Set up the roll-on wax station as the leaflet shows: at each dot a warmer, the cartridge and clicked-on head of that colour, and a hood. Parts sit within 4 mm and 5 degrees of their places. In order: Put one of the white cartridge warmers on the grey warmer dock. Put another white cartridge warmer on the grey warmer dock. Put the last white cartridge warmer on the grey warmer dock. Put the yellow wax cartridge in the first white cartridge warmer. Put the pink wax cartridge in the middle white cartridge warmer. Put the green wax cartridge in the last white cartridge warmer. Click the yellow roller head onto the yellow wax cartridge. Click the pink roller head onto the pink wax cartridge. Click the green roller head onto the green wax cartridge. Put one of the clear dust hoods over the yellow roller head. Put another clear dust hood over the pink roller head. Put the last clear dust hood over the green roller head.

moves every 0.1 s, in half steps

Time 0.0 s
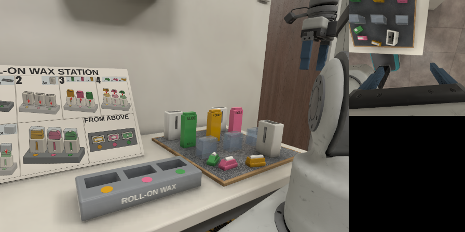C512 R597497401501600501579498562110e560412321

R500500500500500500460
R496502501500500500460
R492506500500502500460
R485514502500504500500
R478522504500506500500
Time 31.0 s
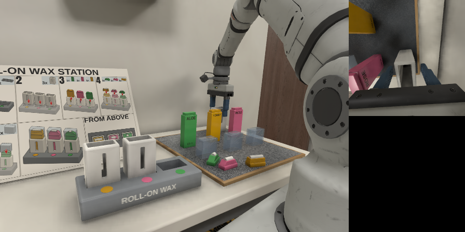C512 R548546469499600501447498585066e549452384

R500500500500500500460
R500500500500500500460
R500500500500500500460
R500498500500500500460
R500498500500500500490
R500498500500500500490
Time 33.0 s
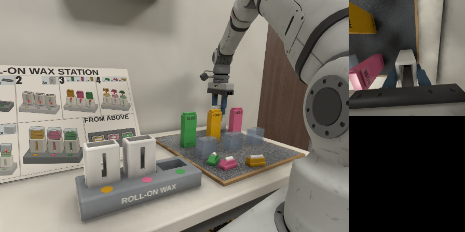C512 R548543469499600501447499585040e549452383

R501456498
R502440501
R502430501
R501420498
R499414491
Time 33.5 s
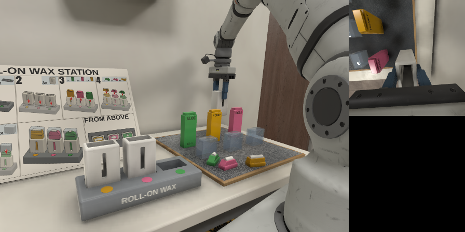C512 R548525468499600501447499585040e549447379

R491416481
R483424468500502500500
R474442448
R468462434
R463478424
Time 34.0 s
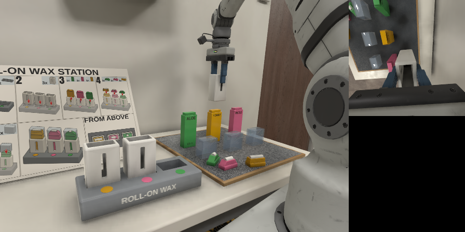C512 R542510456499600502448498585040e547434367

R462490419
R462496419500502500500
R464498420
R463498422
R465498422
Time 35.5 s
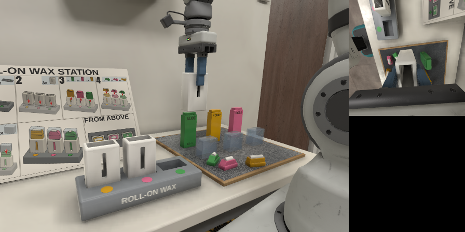C512 R512510391500600502451498587040e545411317

R463500424
R461502423
R461508423498502501500
R462516426
R468536434
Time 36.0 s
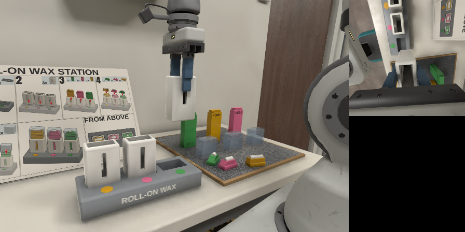C512 R502513371499600502451498587040e548410306

R475556446
R483568466
R492568485
R497558495500500500500
R498546499
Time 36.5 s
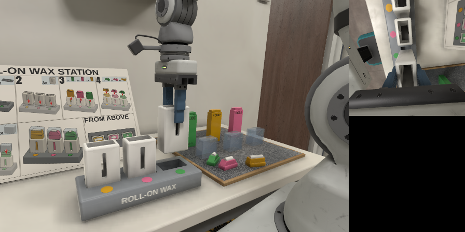C512 R499528365499600501451499587040e544411311

R500530500
R500520500
hold
hold
R500498500
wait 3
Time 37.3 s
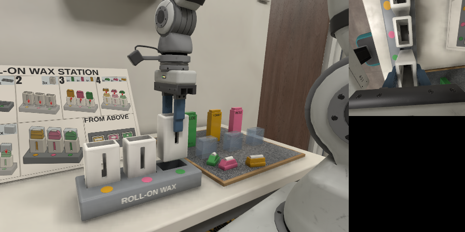C512 R498533365499600502451498587040e541411314

R501502498
R501506498
R501510498
R501510498
R501510498
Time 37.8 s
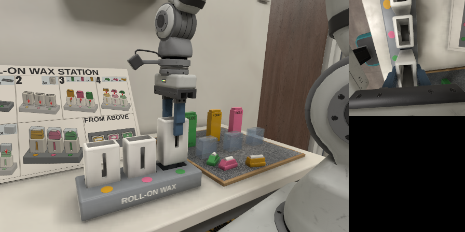C512 R498536364499600502451498587040e540412316

R501510498
R501510498
R500510500
R500510500
R500510500
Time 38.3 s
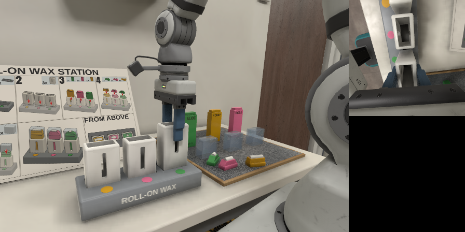C512 R498539364499600502451498587040e538412318

R500510500
R500510500
R500510500
R500510500
R500510500
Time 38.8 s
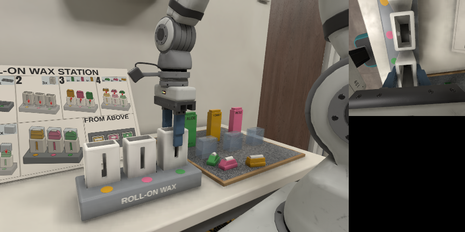C512 R498542364499600502451498587040e536413320

R500510500
R500510500
R500510500
R501508498
R502506499
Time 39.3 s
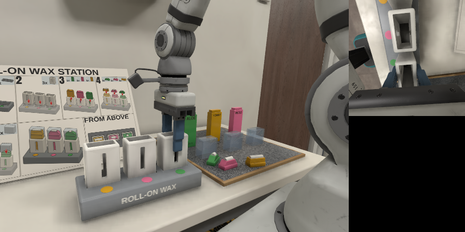C512 R498545364499600502451498587040e534414322

R502506501
R500508500
R500498500
hold
hold
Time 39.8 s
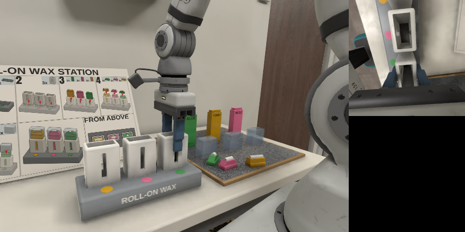C512 R498545364499600502451498587040e534414322

hold
hold
hold
R500500500500500500514
hold
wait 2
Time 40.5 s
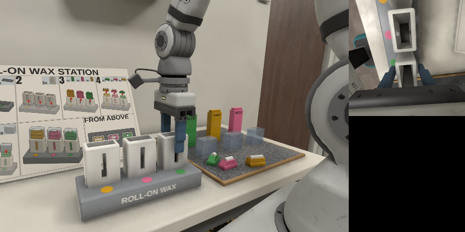C512 R498545364499600502451498587054e534414322

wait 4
R502494499
R502486499
R502472501
R499458502
R499442502
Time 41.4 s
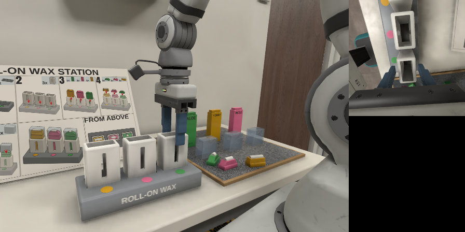C512 R499539364499600502451498587054e538412318

R501432502
R508432515500498500500
R517438532
R529458550
R538478562
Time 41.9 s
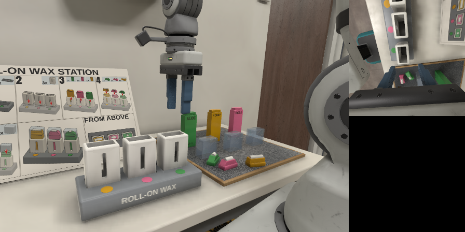C512 R502523370499600502451498587054e545411310

R539494570
R540500575501498498500
R539500577
R539500577500498500500
R539502577
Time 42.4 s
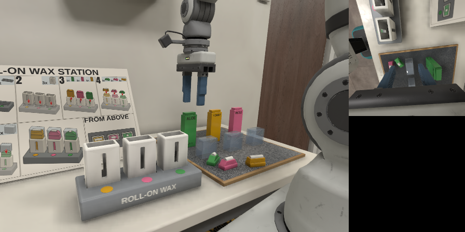C512 R513522390499600501449499586054e543412321

R540502575
R539502572501498498500
R539500572
R538500574
R539500572
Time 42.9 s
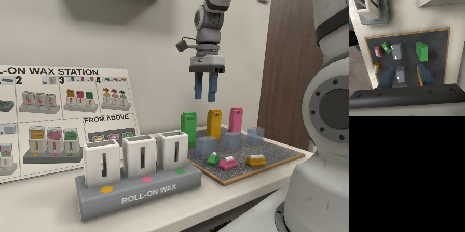C512 R524522410499600501449499586054e543416335

R539500572502498501500
R541500573
R540504569
R536510561
R526518545501498498500
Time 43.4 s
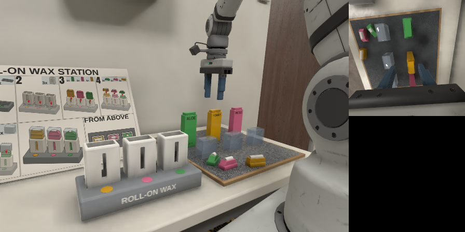C512 R534523429499600501448499585054e545422349

R518526529
R509524513
R503516505
R500508500
hold
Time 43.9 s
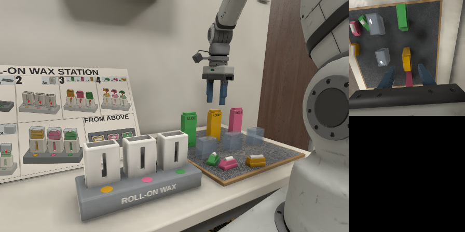C512 R536528433500600501447499585054e545425354

hold
hold
R500504500
R500510500
R499516502
R499522502
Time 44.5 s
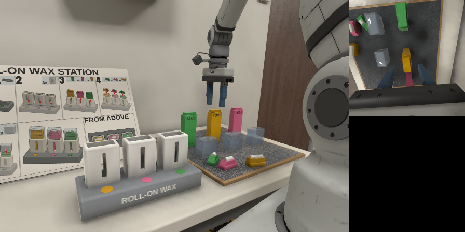C512 R536530433500600501447499585054e545425355

R499528502
R500530500
R500530500
R500526500
R502520501
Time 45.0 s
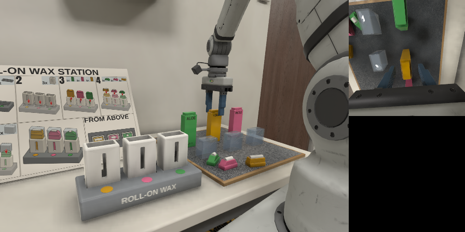C512 R536538433500600501447499585054e545428358

R502512501
hold
hold
R500500500
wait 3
R500500500500500500460
R500500500500500500460
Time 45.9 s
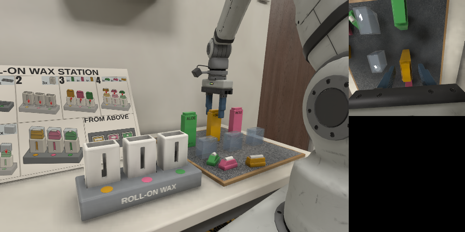C512 R537540434500600501447499585054e545428359

R500500500500500500460
R500498500500500500460
R500498500500500500464
hold
hold
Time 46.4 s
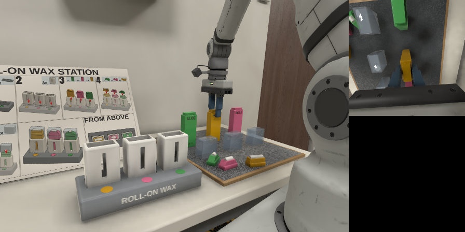C512 R536540434500600501447499585023e545428359

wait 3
R501492498
R501484498
R500468500
R498454501
R498438499
